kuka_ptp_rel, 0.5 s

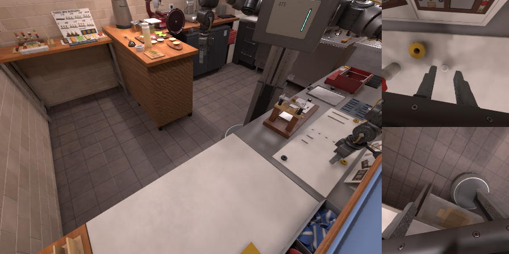R joints 120 51 -125 125 -71 10 -135, 431 -350 1186, 0 0 -100, -91 -42 0, 110. L joints 76 54 -121 77 -47 0 0, 470 506 902, 0 0 -100, 90 -43 0, 32. Torso joints 939. Base. Camera 1270 210 1580, -56 -43 -71, -62 79 0

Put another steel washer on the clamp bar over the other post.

L: PTP_REL {A1 -1.71, A2 -0.68, A3 0.18, A4 -1.49, A5 1.27, A6 0.11, A7 0.07}
